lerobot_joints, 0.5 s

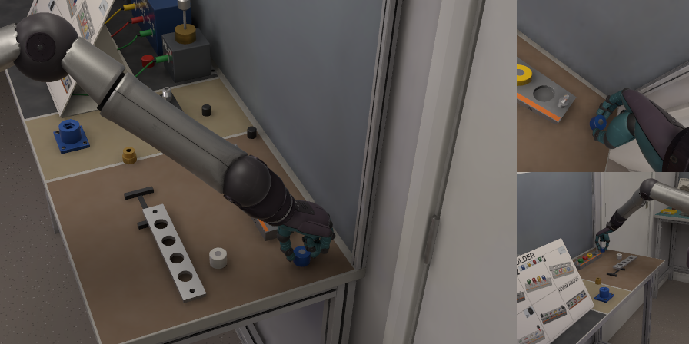R joints 4 79 -32 51 -102 -35 112, 769 -158 26, 0 0 -100, 99 10 0, 25, tips 15 25 124, 24 65 125, 7 65 125, -10 40 65, -21 39 59. Torso joints 781. Base. Camera 391 -1077 1021, 24 73 -64, 95 -30 1
{"j1.pos": 3.8, "j2.pos": 78.6, "j3.pos": -32.2, "j4.pos": 50.7, "j5.pos": -101.8, "j6.pos": -35.3, "j7.pos": 112.5, "grip.pos": 26, "thumb_x.pos": 15.1, "thumb_y.pos": 25.4, "thumb_z.pos": 124.4, "index_x.pos": 23.9, "index_y.pos": 64.8, "index_z.pos": 125.3, "middle_x.pos": 6.6, "middle_y.pos": 65.2, "middle_z.pos": 125.0, "ring_x.pos": -9.8, "ring_y.pos": 40.3, "ring_z.pos": 65.4, "little_x.pos": -21.4, "little_y.pos": 39.5, "little_z.pos": 58.9, "t1.pos": 780.8, "forward.pos": 0.0, "left.pos": 0.0, "turn_left.pos": 0.0}

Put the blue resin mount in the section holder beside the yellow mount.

{"j1.pos": 2.4, "j2.pos": 74.2, "j3.pos": -34.4, "j4.pos": 53.2, "j5.pos": -103.4, "j6.pos": -37.8, "j7.pos": 114.7, "grip.pos": 8, "thumb_x.pos": 16.1, "thumb_y.pos": 40.2, "thumb_z.pos": 120.3, "index_x.pos": 23.0, "index_y.pos": 57.7, "index_z.pos": 123.4, "middle_x.pos": 6.4, "middle_y.pos": 58.1, "middle_z.pos": 123.0, "ring_x.pos": -9.8, "ring_y.pos": 40.2, "ring_z.pos": 59.7, "little_x.pos": -20.6, "little_y.pos": 40.5, "little_z.pos": 54.0, "t1.pos": 780.8, "forward.pos": -0.1, "left.pos": -0.1, "turn_left.pos": 0.0}
